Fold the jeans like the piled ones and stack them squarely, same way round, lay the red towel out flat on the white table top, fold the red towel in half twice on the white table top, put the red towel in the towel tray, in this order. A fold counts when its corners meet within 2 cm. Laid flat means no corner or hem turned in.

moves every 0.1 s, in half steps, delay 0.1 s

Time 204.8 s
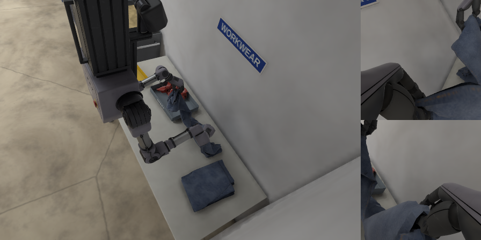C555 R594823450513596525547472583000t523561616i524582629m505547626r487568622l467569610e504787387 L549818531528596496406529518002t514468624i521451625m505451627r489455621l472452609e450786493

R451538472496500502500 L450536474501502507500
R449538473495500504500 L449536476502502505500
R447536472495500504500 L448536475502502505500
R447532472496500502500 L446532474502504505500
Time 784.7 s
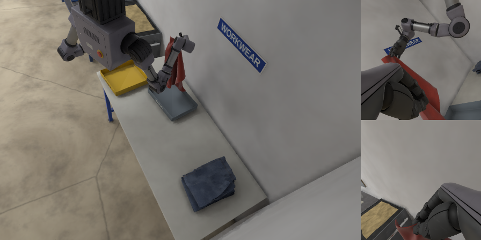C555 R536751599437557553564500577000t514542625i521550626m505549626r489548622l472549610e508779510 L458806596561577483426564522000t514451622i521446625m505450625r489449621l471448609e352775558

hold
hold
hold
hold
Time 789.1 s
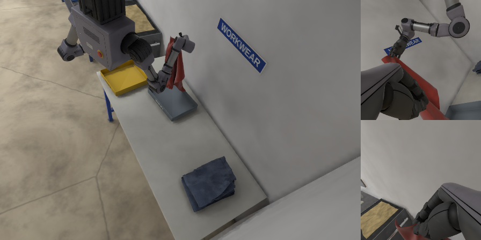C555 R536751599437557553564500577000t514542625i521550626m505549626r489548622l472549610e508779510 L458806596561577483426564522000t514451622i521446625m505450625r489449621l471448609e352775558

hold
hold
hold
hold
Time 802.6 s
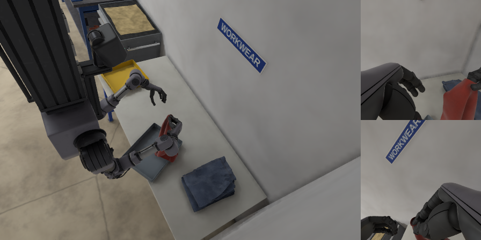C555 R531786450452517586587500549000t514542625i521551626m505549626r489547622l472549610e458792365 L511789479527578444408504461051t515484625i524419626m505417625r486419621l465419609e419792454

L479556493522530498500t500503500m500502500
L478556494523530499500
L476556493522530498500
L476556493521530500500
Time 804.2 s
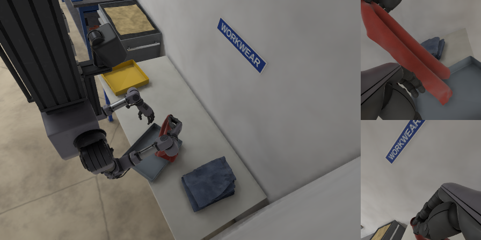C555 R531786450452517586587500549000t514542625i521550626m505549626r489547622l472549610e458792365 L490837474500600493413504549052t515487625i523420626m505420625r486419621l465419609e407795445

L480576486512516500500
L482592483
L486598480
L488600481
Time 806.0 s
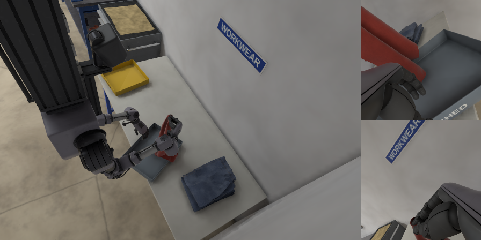C555 R531786450452517586587500549000t514542625i521550626m505549626r489547622l472549610e458792365 L484880467500600500418500557041t515481625i523426626m505424625r487425622l466425609e409794442

L502512501t500502500i500498500
L502510501
L500510500
L500512500i500499500
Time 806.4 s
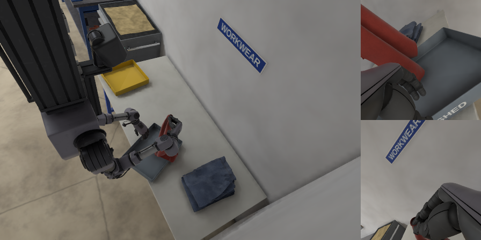C555 R531786450452517586587500549000t514542625i521550626m505549626r489547622l472549610e458792365 L484882468500600500418500557038t515479624i523427625m505426625r487426622l466425609e410794443

L500512500
L500512500
L500512500
L502512501
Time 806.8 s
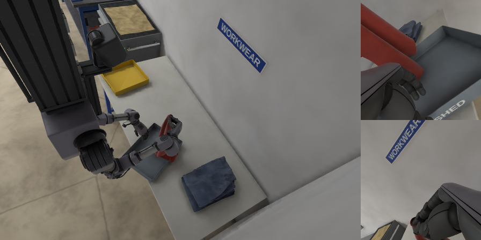C555 R531786450452517586587500549000t514542625i521550626m505549626r489547622l472549610e458792365 L484885468500600500418500557039t515480624i523426625m505426625r487426622l466425609e411794444

L501510503
L499510502
L500512500
L501512498
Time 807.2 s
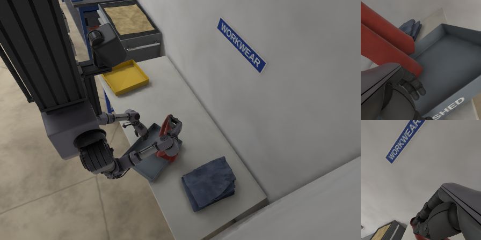C555 R531786450452517586587500549000t514542625i521550626m505549626r489547622l472549610e458792365 L484887468500600500418500557039t515480624i523426625m505426625r487426622l466425609e412794445

L500510500
L500512500
L499512502
L500512500
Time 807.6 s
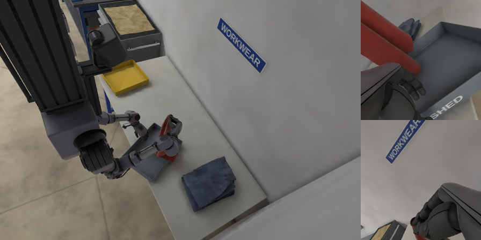C555 R531786450452517586587500549000t514542625i521550626m505549626r489547622l472549610e458792365 L484890468500600500418500557039t515480624i523426625m505426625r487426622l466425609e414793446

L500512500
L502512501
L501510503
L501510503
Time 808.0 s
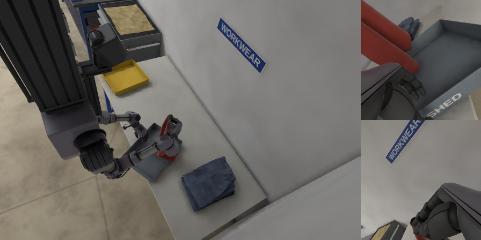C555 R531786450452517586587500549000t514542625i521550626m505549626r489547622l472549610e458792365 L484892468500600500418500557039t515480624i523426625m505426625r487426622l466425609e416793448

L500512500
L502512501
L500512500
L499512502e508502507
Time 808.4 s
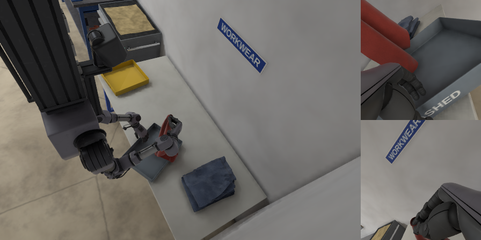C555 R531786450452517586587500549000t514542625i521550626m505549626r489547622l472549610e458792365 L484895468500600500418500557039t515480624i523426625m505426625r487426622l466425609e419792450

L500512500
L502512501
L502508501
hold
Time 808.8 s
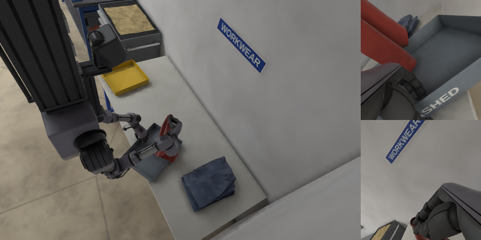C555 R531786450452517586587500549000t514542625i521550626m505549626r489547622l472549610e458793365 L484897468500600500418500557039t515480624i523426625m505426625r487426622l466425609e421792451

hold
hold
Ll500501500
Lt500496500i500504500m500504500r500504500l501504500
Lt500495500i500505500m500505500r500505500l501505500
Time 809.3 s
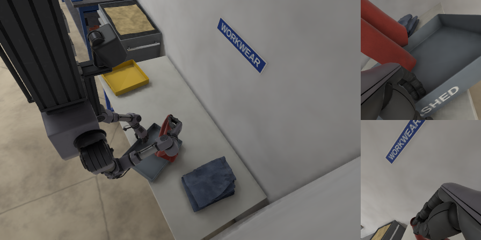C555 R531786450452517586587500549000t514542625i521550626m505549626r489547622l472549610e458793365 L484898469500600500418500557039t515480624i523426625m505426625r487426622l466425609e421792451

Lm500505500r500505500l501505500
Lt500496500i500505500m500505500r500505500l501505500
Lt500496500i500505500m500505500r500505500l501505500
Lt500496500i500505500m500505500r500505500l501505500
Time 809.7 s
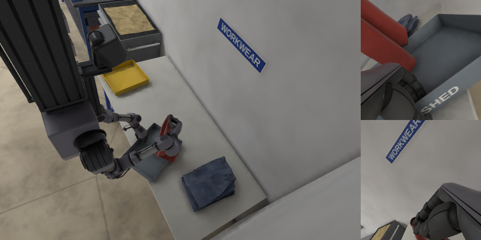C555 R531786450452517586587500549000t514542625i521550626m505549626r489547622l472549610e458793365 L484898469500600500418500557025t515474624i522433625m505433625r487433622l468433609e421792451

Lt500496500i500505500m500505500r500505500l501505500
Lt500496500i500505500m500505500r500505500l501505500
Lt500496500i500505500m500505500r500505500l501505500
Lt500495500i500505500m500505500r500505500l501505500
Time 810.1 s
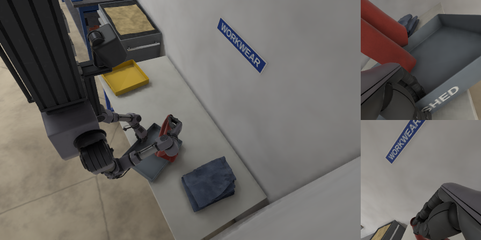C555 R531786450452517586587500549000t514542625i521550626m505549626r489547622l472549610e458793365 L484898469500600500418500557016t515470624i522439625m505439625r488439622l469438609e421792451

L500500500t500501500i500505500m500505500r500505500l501505500
Lt500501500i499505500m500505500r500505500l501505500
Li499506500m500506500r500505500l501505500
Li499506500m500505500r500505500l501504500
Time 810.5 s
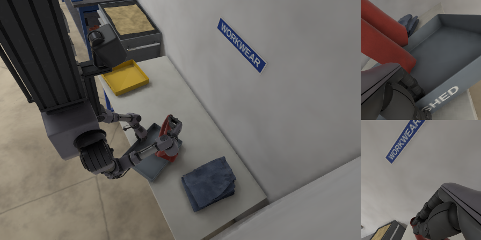C555 R531786450452517586587500549000t514542625i521550626m505549626r489547622l472549610e458793365 L484898469500600500418500557010t515470625i521445626m505445626r489445622l470444609e421792451

Lt501488497i500505498m500502499
Lt502474492i499511495m500505497
Lt504464484i499515491m500508495r500505500l501504500
Lt504467484i499518491m500509495
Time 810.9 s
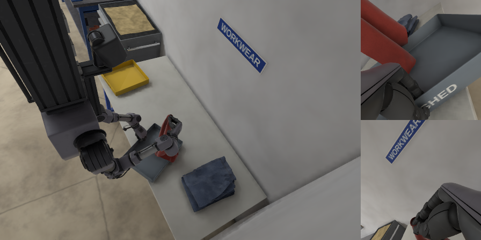C555 R531786450452517586587500549000t514542625i521550626m505549626r489547622l472549610e458793365 L484898469500600500418500557000t515463623i521450625m505449625r489449622l471448609e421792451

Li498519490m500510495r501507497
Lr501509496l500503499
Lt505468484l500504499
Lr501507496l500503499
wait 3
B501501500
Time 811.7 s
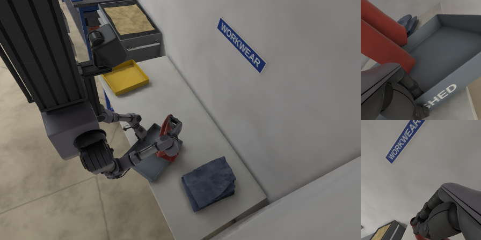C555 R531786450452517586587500549000t514542625i521550626m505549626r489547622l472549610e458793365 L484898469500600500418500558000t515463624i521451624m505450624r489451622l471451609e422792452

B504507500
B509516500
B515528500
B521538500
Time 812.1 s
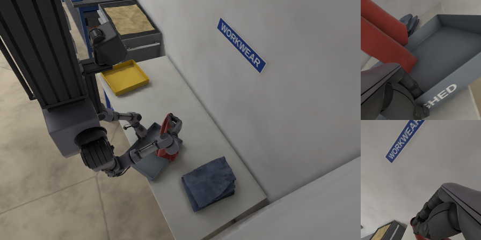C555 R531786456452517586587500549000t514542625i521550626m505549626r489547622l472549610e458793372 L484898475500600500418500558000t515463624i521451624m505450624r489450622l471451609e421792458

Lt506467483i499517491m500508495l499502499 B526546500
Ll499502499 B530552501
Ll499502499 B532557501
Lt505468484l499501500 B533558500
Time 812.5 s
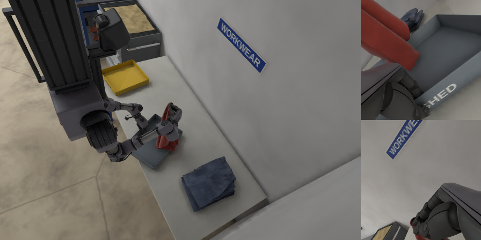C555 R531786478452517586587500549000t514542625i521550626m505549626r489547622l472549610e458793389 L484898496500600500418500557000t515462624i521451624m505450624r489450622l471451609e422792476

Lm500508496l499501500 B532558500
Ll499501500 B530555500
Ll499502499 B528550500
Ll499502499 B525543500
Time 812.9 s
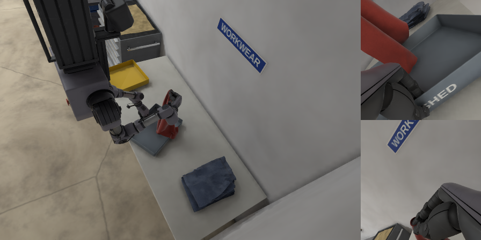C555 R531786505452517586587500549000t514542625i521550626m505549626r489547622l472549610e458793417 L484898524500600500418500557000t515462624i521451624m505450625r489450622l471450609e422792504

Ll499502499 B520535500
Lt506468484l498501500 B514525500
Ll498501500 B507514500
Ll498501500
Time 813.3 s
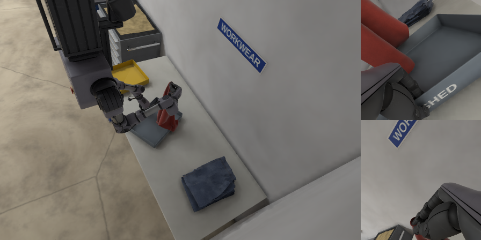C555 R532786521452517586587500549000t514542625i521550626m505549626r489547622l472549610e458793435 L484898540500600500418500557000t515462624i521451624m505450625r489450622l471450609e422792522

Ll498502499
Ll498502499
Ll498501500
Ll498500500
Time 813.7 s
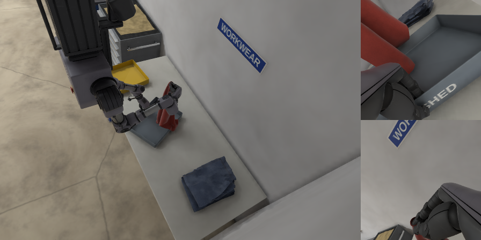C555 R531786521452517586587500549000t514542625i521550626m505549626r489547622l472549610e458793436 L484898540500600500418500557000t515462624i521451624m505450625r489450622l471450609e422792522

Ll498500500
Ll498501500
hold
hold
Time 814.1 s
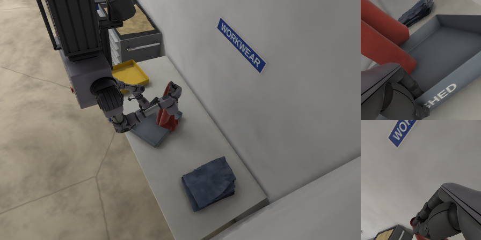C555 R531786521452517586587500549000t514542625i521550626m505549626r489547622l472549610e458793436 L484898540500600500418500557000t515462624i521451624m505450625r489450622l471450609e422792522

hold
Ll500502499
R509496489498500499500
R523490467495500497500
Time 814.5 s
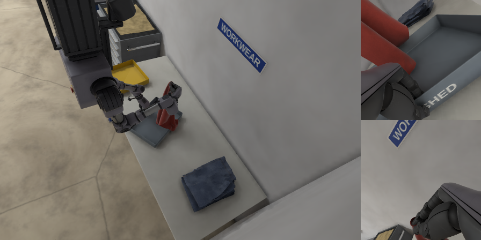C555 R531786521452517586587500549000t514542625i521550626m505549626r489547622l472549610e458793436 L484898540500600500418500557000t515462624i521451624m505450625r489450622l471450609e422792522

R535484451493502496500 Ll499500500
R538482446491502495500
R536484449491500495500
R536484449491500495500 L500500500
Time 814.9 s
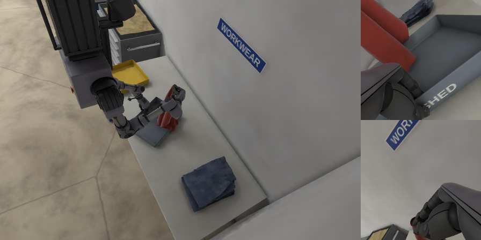C555 R538783511453523585588500548000t514542625i521550626m505549626r489547622l472549610e465794427 L484898540500600500418500557000t515462624i521451624m505450625r489450622l471450609e422792523

R536484449493502496500
R535484446493502496500
R535484446491500495500
R534486448490500497500
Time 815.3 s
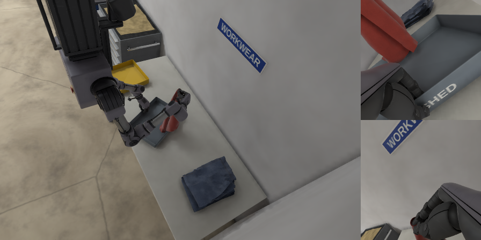C555 R546780500454530584588500548000t514542625i521550626m505549626r489547622l472549610e474793414 L484898540500600500418500557000t515462624i521451624m505450625r489450622l471450609e422792523

R535492446490500497500
R535502446490500494500
R537508447488500493500
R537508447488502493500
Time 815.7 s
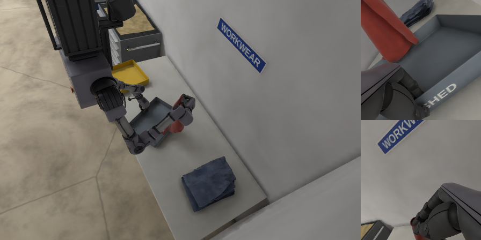C555 R553780488455538581588500548000t514542625i521550626m505549626r489547622l472549610e483789401 L484898540500600500418500557000t515462624i521451624m505450625r489450622l471450609e422792522

R538508446486502492500
R535510446486500492500
R536510449486500492500
R537510447486500492500
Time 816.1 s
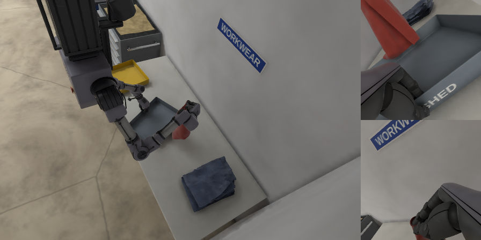C555 R560782477458548577588500548000t514542625i521551626m505549625r489547622l472549610e489784390 L484898540500600500418500557000t515462624i521451624m505450625r489450622l471450609e422792522

R537510447488500493500
R537510447488500493500
R537510447486500492500
R537510447486500492500
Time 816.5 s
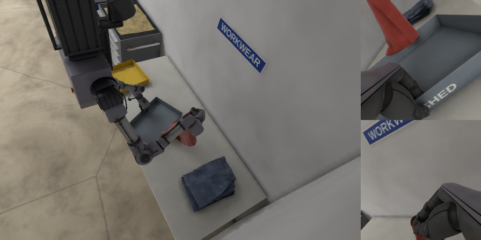C555 R568784466461557572588500548000t514542625i521551626m505549625r489547622l472549610e494777381 L484898540500600500418500557000t515462624i521451624m505450625r489450622l471450609e422792522

R534510448486500492500
R535510446486500492500
R534510448488500493500 Lr501508496
R536510449488500493500
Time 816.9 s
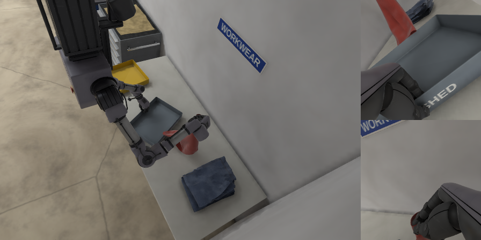C555 R576787454464565566588500548000t514542625i521551626m505549625r489547622l472549610e498772375 L484898540500600500418500557000t515462624i521451624m505450625r489450622l471450609e422792522

R530508460490500494500
hold
hold
hold
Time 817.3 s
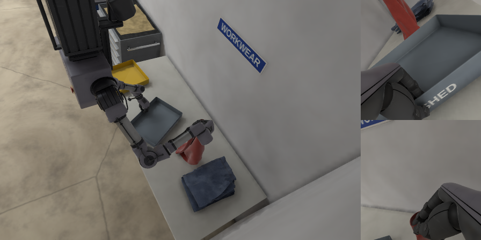C555 R581788447466570563588500548000t514542625i521551626m505549625r489547622l472549610e501768373 L484898540500600500418500557000t515462624i521451624m505450625r489451622l471450609e422792522

R500500500
hold
hold
hold
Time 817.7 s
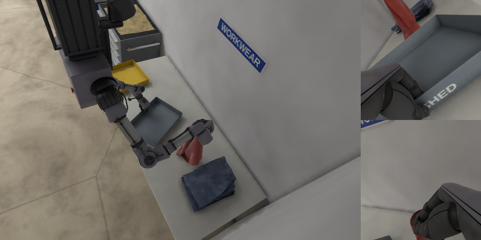C555 R581788447466570563588500548000t514542625i521551626m505549625r489547622l472549610e501768373 L484898540500600500418500557000t515462624i521451624m505450625r489451622l471450609e422792522

hold
hold
hold
hold
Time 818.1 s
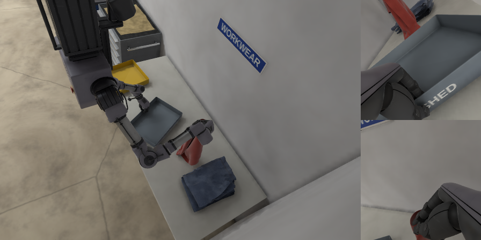C555 R581788447466570563588500548000t514542625i521551626m505549625r489547622l472549610e501768373 L484898540500600500418500557000t515462624i521451624m505450625r489451622l471450609e422792522

hold
hold
hold
hold
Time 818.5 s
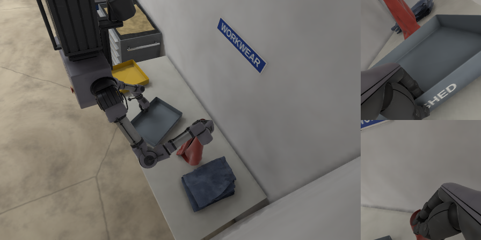C555 R581788447466570563588500548000t514542625i521551626m505549625r489547622l472549610e501768373 L484898540500600500418500557000t515462624i521451624m505450625r489451622l471450609e422792522

hold
hold
hold
hold
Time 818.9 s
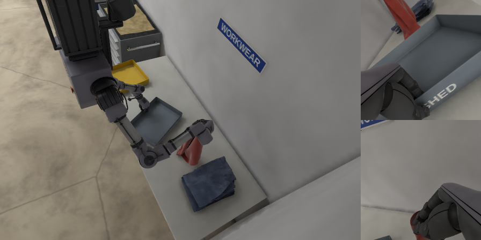C555 R581788447466570563588500548000t514542625i521551626m505549625r489547622l472549610e501768373 L484898540500600500418500557000t515462624i521451624m505450625r489451622l471450609e422792522

hold
hold
hold
hold
